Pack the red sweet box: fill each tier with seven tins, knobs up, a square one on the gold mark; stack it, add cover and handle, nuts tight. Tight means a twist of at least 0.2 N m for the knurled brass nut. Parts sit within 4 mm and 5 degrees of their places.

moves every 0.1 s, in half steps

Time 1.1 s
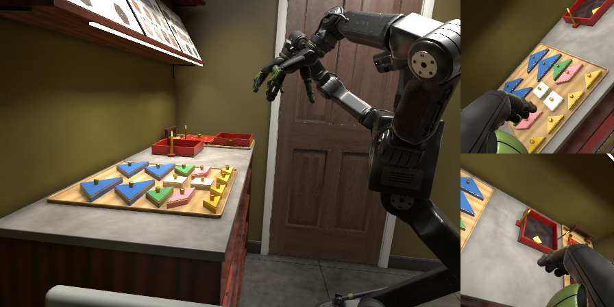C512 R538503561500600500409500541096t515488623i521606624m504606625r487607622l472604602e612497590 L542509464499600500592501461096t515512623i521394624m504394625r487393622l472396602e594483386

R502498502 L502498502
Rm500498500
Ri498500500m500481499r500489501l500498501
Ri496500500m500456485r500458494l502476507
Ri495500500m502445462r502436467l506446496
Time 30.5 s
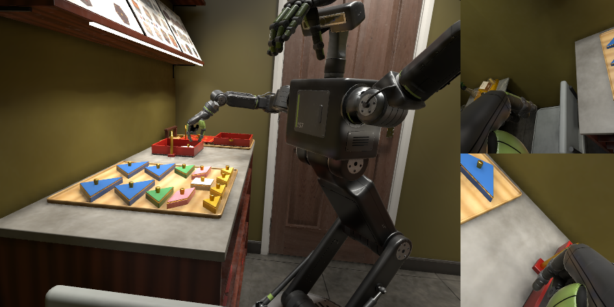C512 R459563586500600501401500489013t515527624i515567626m506543574r490541566l479539559e552520622 L530484405500600499592501538096t515512623i521394624m504394625r487393622l472396602e622458387

R503500449498466500500
R501500449500466500500
R499500451500464500500
R499498451500464498500e475500498
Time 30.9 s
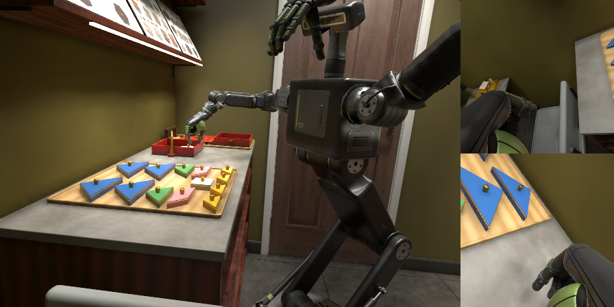C512 R460564575499600501407500464013t515527624i515567626m506543574r490541566l479539559e548518621 L530484405500600499592501538096t515512623i521394624m504394625r487393622l472396602e622458387

R497498452500464498500
R495498452500466500500
R491498451500466500500
R491498451500464500500
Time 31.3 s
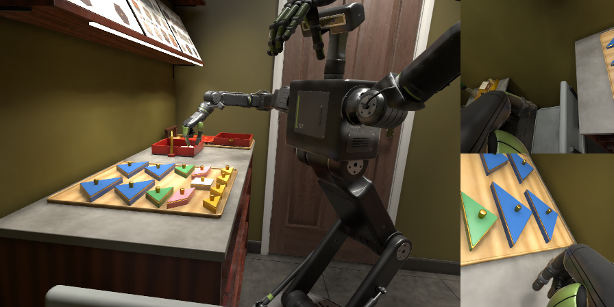C512 R459564565500600501420500441013t515527624i515567626m506543574r490541566l479539559e541517620 L530484405500600499592501538096t515512623i521394624m504394625r487393622l472396602e622459388

R489498451500464500500
R487498454500466500500
R485498454498466500500
R485500454498464500500
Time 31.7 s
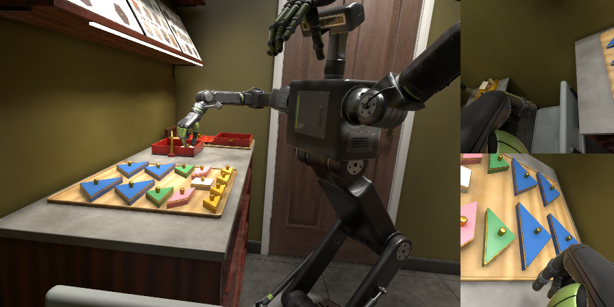C512 R456564555500600500438500422013t515527624i515567626m506543574r490541566l479539559e531515618 L530484405500600499592501538096t515512623i521394624m504394625r487393622l472396602e622459388

R483500452500464500500
R481498453500464500500
R478498455500464500500
R476498456500466500500
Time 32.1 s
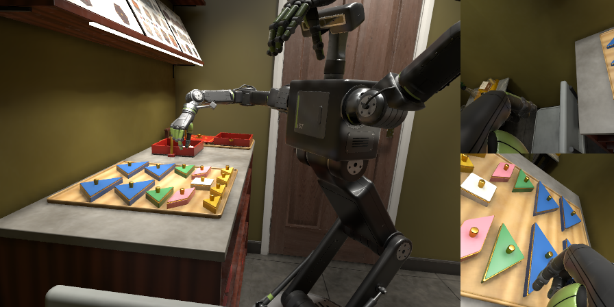C512 R452564545500600500462500408013t515527624i515567626m506543574r490541566l479539559e519512612 L530484405500600499592501538096t515512623i521394624m504394625r487393622l472396602e622459388

R476498456500466500500
R476500456500464500500e441482458
R474500456500464500500
R472496456500466500500
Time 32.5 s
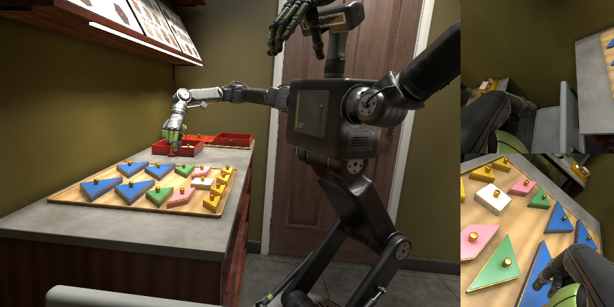C512 R446564536500600500487500401013t515527624i515567626m506543574r490541566l479539559e506508603 L530484405500600499592501538096t515512623i521394624m504394625r487393622l472396602e622458387

R470498457500466500500
R468496457500464500500
R466498458500464500500
R466500458500466502500
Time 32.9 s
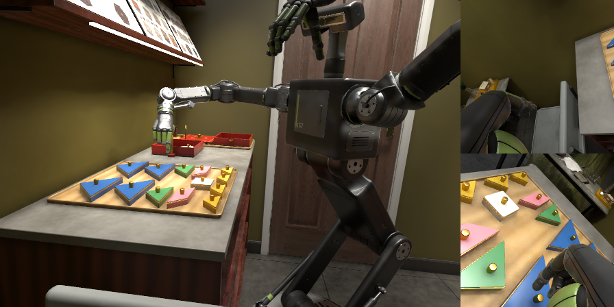C512 R439564527500600500514500401013t515527624i515567626m506543574r490541566l479539559e493508590 L530484405500600499592501538096t515512623i521394624m504394625r487393622l472396602e622458387

R471508463500470502500e457500433
R476514470500476500500
R482520477500482500500
R487526486500486500500
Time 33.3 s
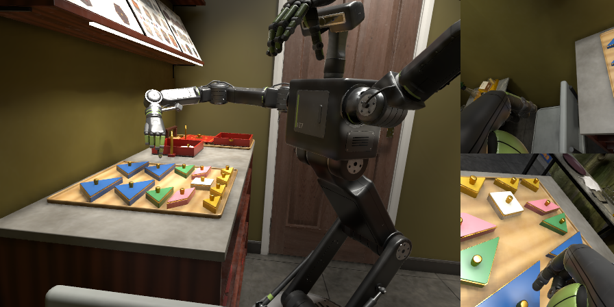C512 R433567520500600500532500405013t515527624i515567626m506543574r490541566l479539559e485509577 L530484405500600499592500538096t515512623i521394624m504394625r487393622l472396602e622458387

R493520493500492502500
R497510496
hold
R502500500500500500500
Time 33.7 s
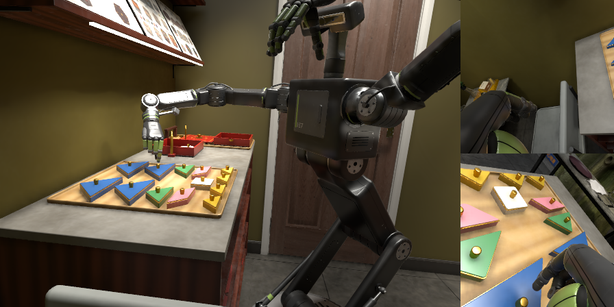C512 R432571519500600500536500407013t515527624i515567626m506543574r490541566l479539559e484511574 L530484405500600499592500538096t515512623i521394624m504394625r487393622l472396602e622458387

hold
hold
hold
R502496502
hold
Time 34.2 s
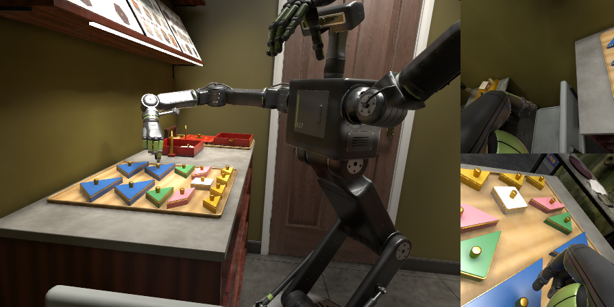C512 R432571519500600500536500407013t515527624i515567626m506543574r490541566l479539559e484511573 L530484405500600499592500538096t515512623i521394624m504394625r487393622l472396602e622458387

R503496504
R503496504
hold
hold
hold
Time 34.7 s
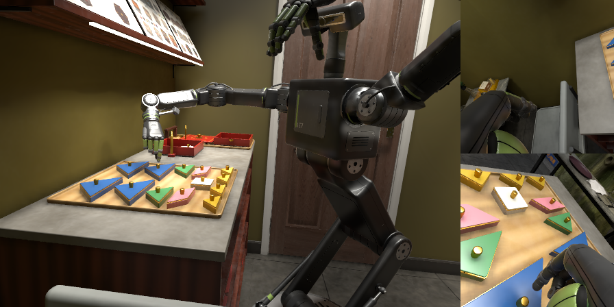C512 R432570519500600500536500407013t515527624i515567626m506543574r490541566l479539559e484511574 L530484405500600499592500538096t515512623i521394624m504394625r487393622l472396602e622458387

R502504500
R502510498
R502516498
R502518498
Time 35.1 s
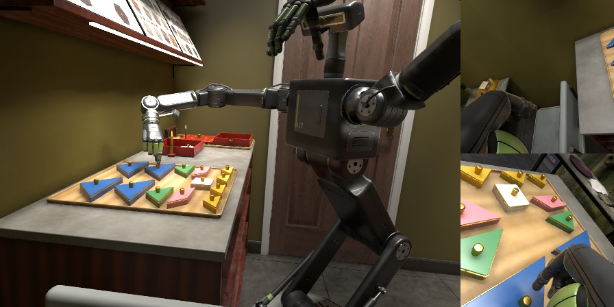C512 R432573519500600500536500407013t515527624i515567626m506543574r490541566l479539559e484512573 L530484405500600499592500538096t515512623i521394624m504394625r487393622l472396602e622458387

R502518500
R500516500
R500512500
R502506500
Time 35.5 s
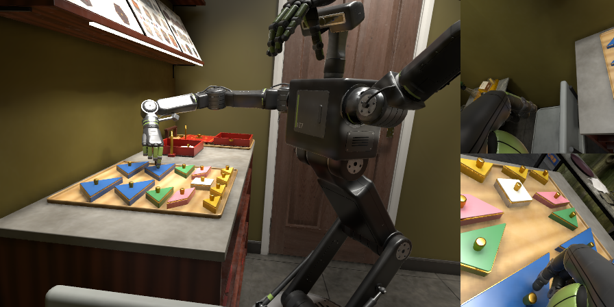C512 R431577519500600500536500407013t515527624i515567626m506543574r490541566l479539559e484514572 L530484405500600499592500538096t515512623i521394624m504394625r487393622l472396602e622458387

hold
hold
R502498502
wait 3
R502498500
R502500500
hold
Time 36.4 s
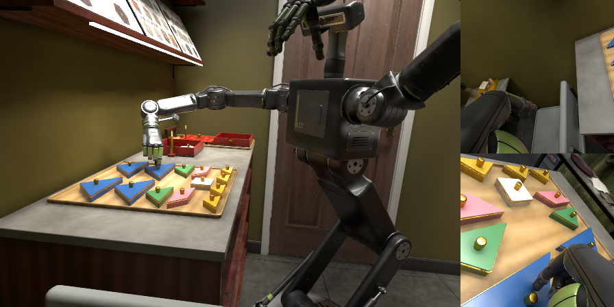C512 R432577519500600500536500407013t515527624i515567626m506543574r490541566l479539559e484515572 L530484405500600499592500538096t515512623i521394624m504394625r487393622l472396602e622458387

hold
hold
Rt500504500i500494500
hold
Ri501494500
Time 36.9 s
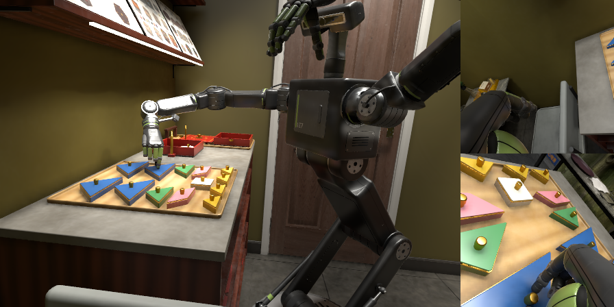C512 R432577519500600500536500407007t515530624i515562626m506543574r490541566l479539559e484515572 L530484405500600499592500538096t515512623i521394624m504394625r487393622l472396602e622458387

Rt500503501i501494500
Rt500503500i501494500
Rt500504500i501494500
Rt500505500i500500499
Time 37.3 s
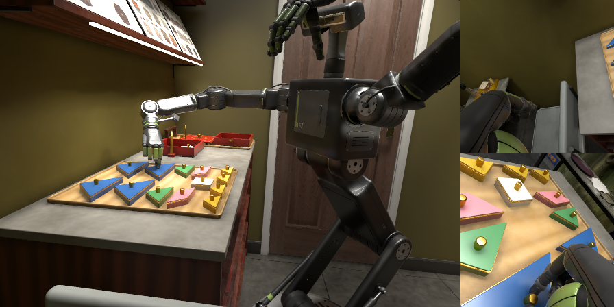C512 R432577519500600500536500407003t515532625i516558626m506543574r490541566l479539559e484515572 L530484405500600499592500538096t515512623i521394624m504394625r487393622l472396602e622458387

Rt500505499i500494498r500500499
Rt501510497i502488496m500500497r500500497l500500498
Rt502514495i503483494l501500497
Rm500500497r500500497
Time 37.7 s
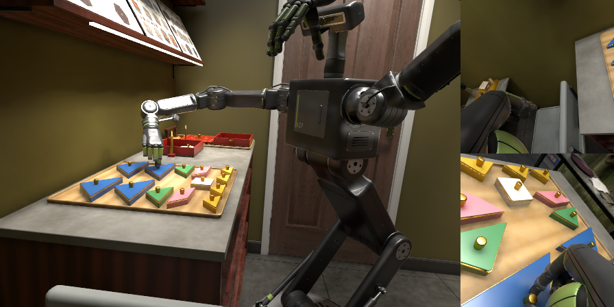C512 R432577519500600500536500407001t515534624i517557626m506543571r490540563l479539557e484515572 L530484405500600499592500538096t515512623i521394624m504394625r487393622l472396602e622458387

Rt501515495m500500497r500500497l501501498
Rm500500497r500500497l500500498
Rm500500497r500500497l500500498
hold
Rm500500497r500501497l500501498
hold
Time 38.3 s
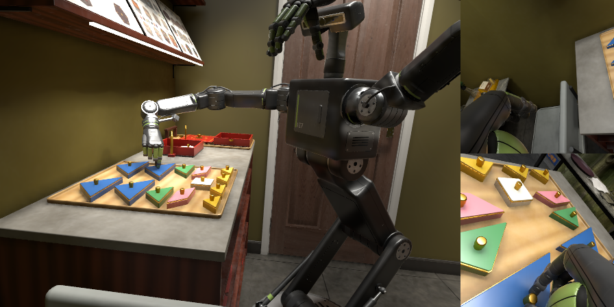C512 R432577519500600500536500407001t515534624i517557626m506544568r490541559l479540554e484515572 L530484405500600499592500538096t515512623i521394624m504394625r487393622l472396602e622458387

hold
R502484500t502515495m500500497r500501498l500501498
R502470502
R500452502e501474504 Le500502500
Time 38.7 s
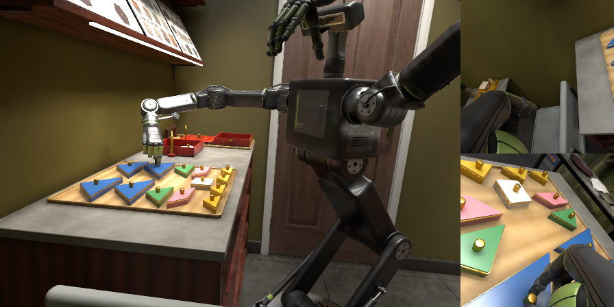C512 R432575519500600500536500407001t515534624i517557626m506544564r490542557l478541552e484514573 L530484405500600499592500538096t515512623i521394624m504394625r487393622l472396602e622458387

R499442506500506500500m500501499r499501499
R493440516500516500500
R485444529500526500500
R480452536500532500500
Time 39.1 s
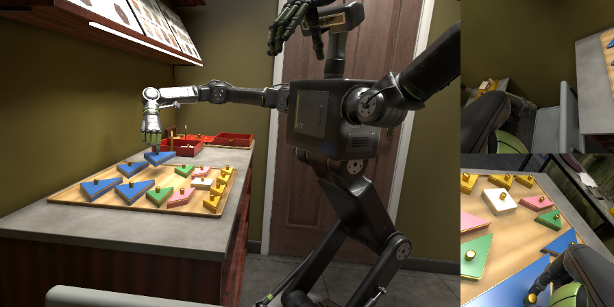C512 R430563522500600500525500403002t515534624i517557626m506545563r490543556l478542551e486508577 L530484405500600499592500538096t515512623i521394624m504394625r487393622l472396602e622459387

R481458538500534500500
R483462540500534500500
R483464540500534500500
R483470540500534500500e519484527
